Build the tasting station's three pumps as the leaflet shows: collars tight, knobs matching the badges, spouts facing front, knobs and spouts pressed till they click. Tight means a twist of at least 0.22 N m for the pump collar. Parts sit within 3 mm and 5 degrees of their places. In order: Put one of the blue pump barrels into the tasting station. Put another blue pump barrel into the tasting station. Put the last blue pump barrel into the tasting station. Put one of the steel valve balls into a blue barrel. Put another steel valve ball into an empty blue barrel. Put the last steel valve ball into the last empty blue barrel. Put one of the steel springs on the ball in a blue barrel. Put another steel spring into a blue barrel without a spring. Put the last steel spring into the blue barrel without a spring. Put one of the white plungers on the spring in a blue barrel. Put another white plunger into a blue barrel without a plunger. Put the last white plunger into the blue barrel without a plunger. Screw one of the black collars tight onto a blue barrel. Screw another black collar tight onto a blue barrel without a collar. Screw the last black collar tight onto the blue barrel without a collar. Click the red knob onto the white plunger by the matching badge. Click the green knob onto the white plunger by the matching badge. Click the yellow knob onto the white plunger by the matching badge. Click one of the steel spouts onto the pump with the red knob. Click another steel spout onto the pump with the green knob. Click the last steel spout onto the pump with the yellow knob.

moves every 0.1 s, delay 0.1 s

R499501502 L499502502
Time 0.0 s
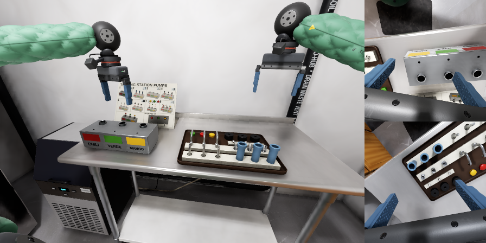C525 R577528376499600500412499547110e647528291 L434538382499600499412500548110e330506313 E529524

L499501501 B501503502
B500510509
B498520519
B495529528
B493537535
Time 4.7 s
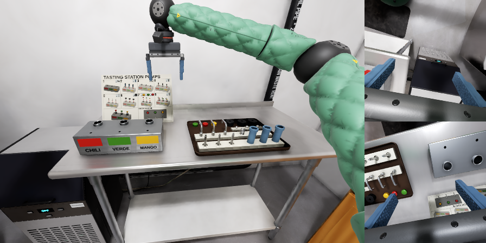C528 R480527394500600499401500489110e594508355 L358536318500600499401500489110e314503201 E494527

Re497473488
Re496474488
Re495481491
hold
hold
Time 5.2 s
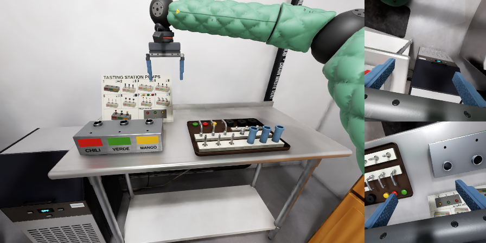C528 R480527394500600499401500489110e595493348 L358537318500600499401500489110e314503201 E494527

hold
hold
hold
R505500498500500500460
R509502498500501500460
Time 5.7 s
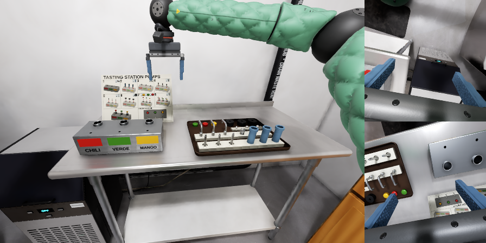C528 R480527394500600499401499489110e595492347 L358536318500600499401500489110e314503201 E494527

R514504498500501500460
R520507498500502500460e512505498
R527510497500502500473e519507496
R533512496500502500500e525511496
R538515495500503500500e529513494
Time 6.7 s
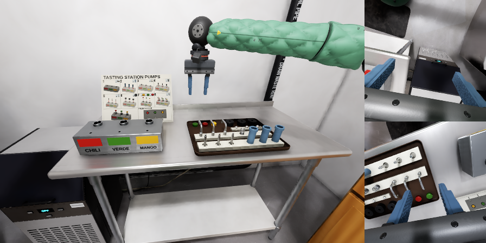C528 R514542392499600499400499499051e624502338 L358536318500600499401500489110e313503201 E494527

R551520494500505500500e535519482
R549520494500505500500e534520481
R549520495499504500500e531520481
R550521496499504499500e531520479
R548519496500505499500
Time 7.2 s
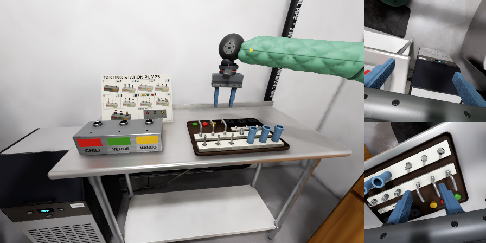C528 R542554389499600499400499508051e646513326 L358536318500600499401500489110e313504201 E494527

R546518495500504500500
R542517495500504500500
R538515496500504500500e520515481
R533513497500503500500e515511484
R527510498500503500500
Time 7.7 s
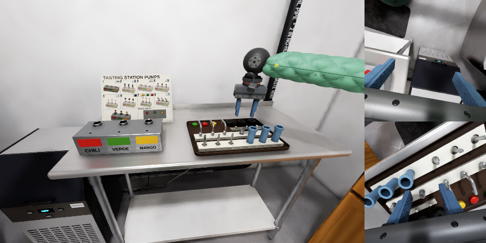C528 R566565388499600499401499516051e663525310 L357536318500600499401500489110e312504201 E494527

R523509498
R519507498500502499500
R513504498
R508502498
hold
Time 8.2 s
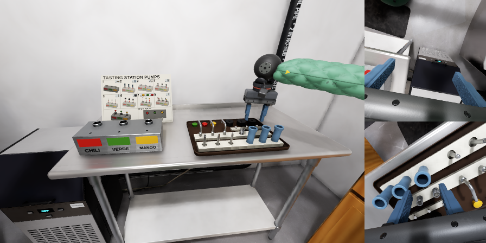C528 R574569387500600499402500519051e668528306 L357536318500600499401500489110e312504201 E494527

hold
hold
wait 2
R501498498
hold
R501498498
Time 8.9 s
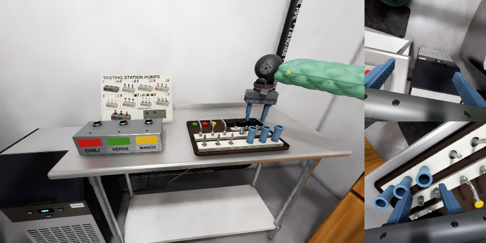C528 R575569387500600499402500519051e668529305 L357536318500600499401500489110e313504201 E494527

hold
hold
R500503497
R500508494500501501500
R499513492
R499515492
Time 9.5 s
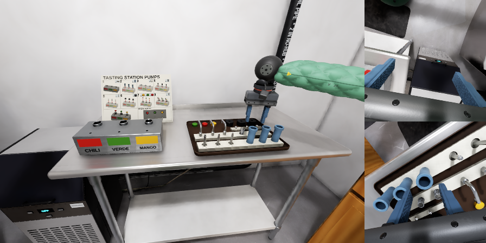C528 R575571386499600499402500520051e669530304 L357537318500600499401500489110e313504201 E494527

R500515495e500503501
R500515497e499502502
R500508499
R501502499
hold
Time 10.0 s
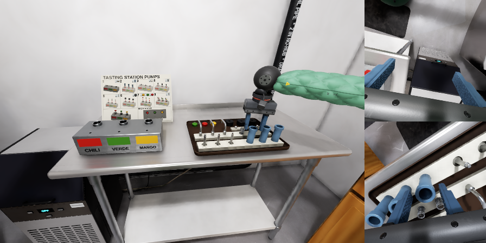C528 R574578384499600499402499520051e670532303 L357536318500600499401500489110e313503201 E494527

hold
R501498499500500500460
R501499499500500500460
R500499499500500500460
R500499499500500500490
R501497499500500500490
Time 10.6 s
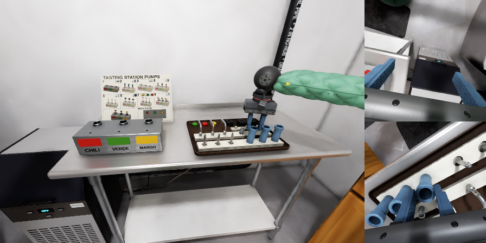C528 R574578384499600499402499520034e670532303 L357536318500600499401500489110e313504201 E494527

R501486499500500500490
R500474499
R498467499
R495466499e492487508
R489472500e490484510
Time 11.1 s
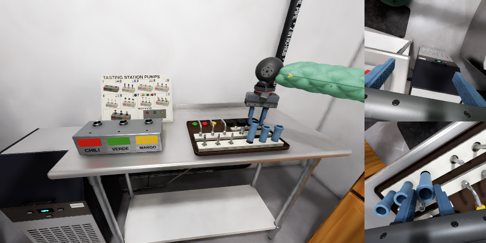C528 R574569384499600499402499520034e669529304 L357536318500600499401500489110e312503201 E494527

R483477500
R476481500
R469482500
R461483501e475481526
R456485501e472479527
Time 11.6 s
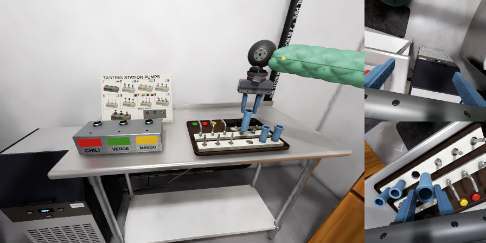C528 R562557384499600499402500520034e662521311 L357536318500600499401500489110e313504201 E494527

R451487501e467480530
R450489501e465483531
R449491501e462483531
R447492502e460483530
R447493502e458485530
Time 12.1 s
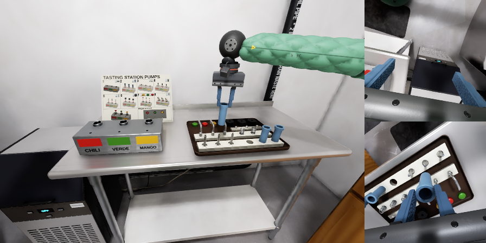C528 R535551385500600499402500520034e645510326 L357537318500600499401500489110e313504201 E494527

R449493501e458487528
R448494501e455488527
R448496501e454490526
R447496502e452491525
R447496502e451492523
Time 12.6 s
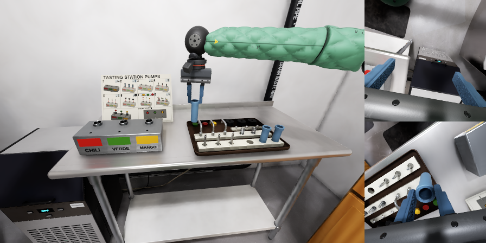C528 R506548387500600499402500520034e622502340 L358536318500600499401500489110e313503201 E494527

R448497502e450494522
R447497502e447495521
R447497502e447496518
R448498502e447497516
R448498502e447498514
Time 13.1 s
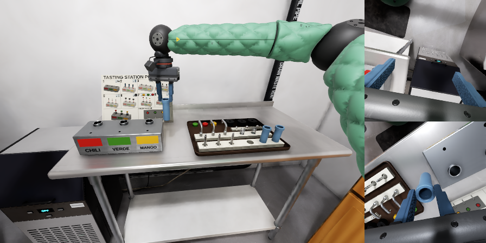C528 R476547388500600498402500520034e595497350 L358537318500600499401500489110e314503201 E494527

R448498501
R448497501
R449497502
R449497502e443502505
R449498501e442502503
